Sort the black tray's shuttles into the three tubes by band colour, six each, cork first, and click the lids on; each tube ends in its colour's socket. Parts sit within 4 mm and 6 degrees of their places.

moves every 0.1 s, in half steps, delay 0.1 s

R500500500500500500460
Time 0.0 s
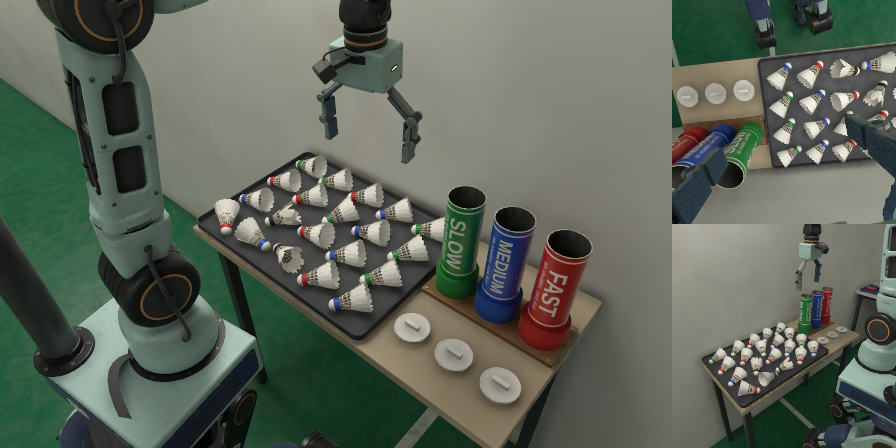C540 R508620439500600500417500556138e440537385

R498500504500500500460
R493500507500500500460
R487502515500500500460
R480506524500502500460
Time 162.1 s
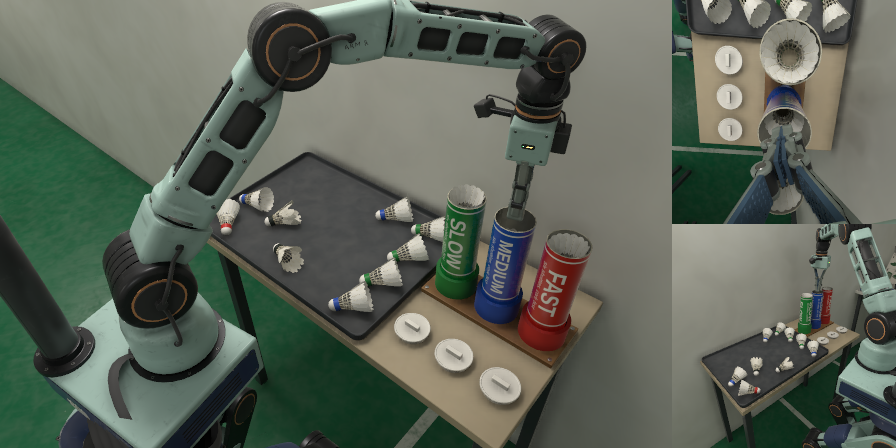C540 R569640422500600500541500591000e483559403

R464464517500498500500
R444474525500496502500
R425484534500488502500
R419492537500482504538
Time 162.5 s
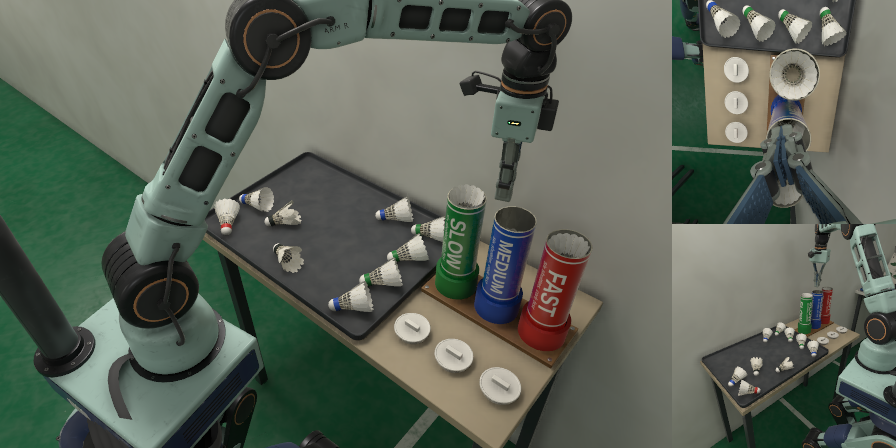C540 R560633426500600500538500592000e473552403

R412496541500476504500
R408500542499472506500
R406504542499468506500
R410506541501466506500
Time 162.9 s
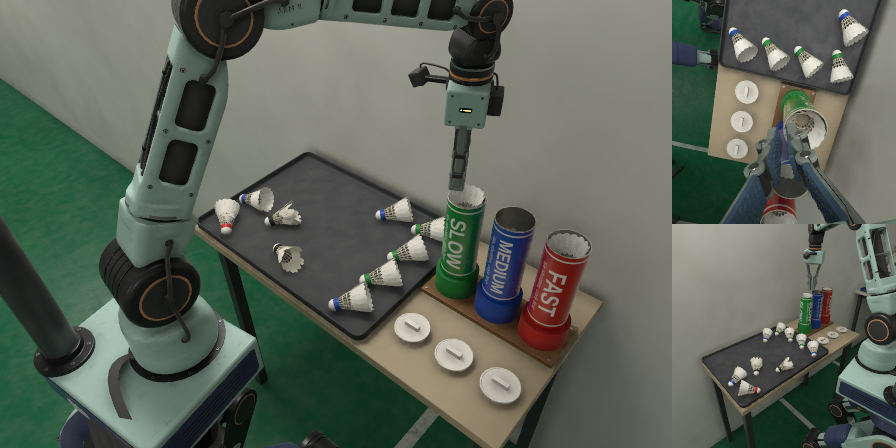C540 R540632435498600500520501598022e461546400

R414508541501464506500
R416508539501464506500
R421508537499464506500
R423508538499464506500
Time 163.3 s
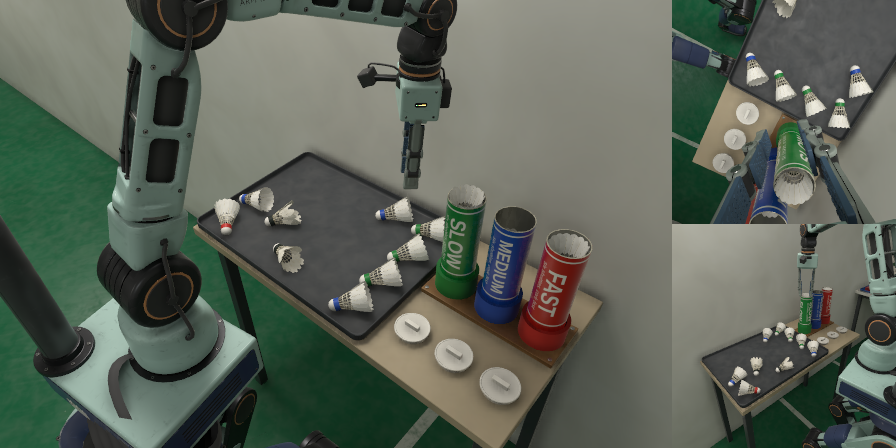C540 R522634443494600499493500600038e453542398

R429508534501464506500
R431510532501464508500
R431512532501464508500
R433514532499466506500
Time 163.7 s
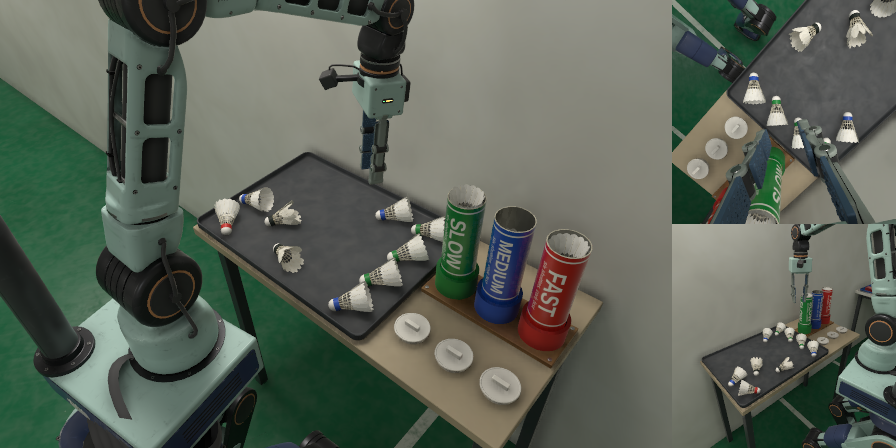C540 R506636451490600498467499594038e449541397

R431514532499464506500
R433512532501464506500
R433514531501464506500
R433514529501464506500
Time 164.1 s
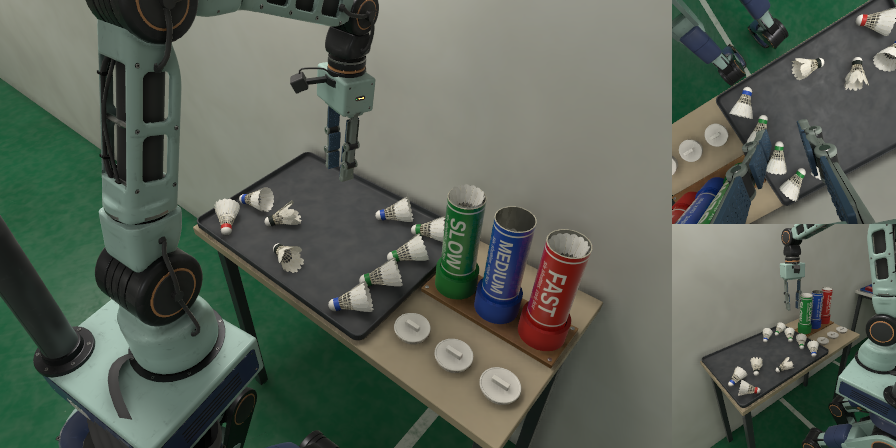C540 R491639458488599495443497582038e446541398

R433514531501464506500
R435514531502466504500
R435516531502466504500
R435518531501464506500
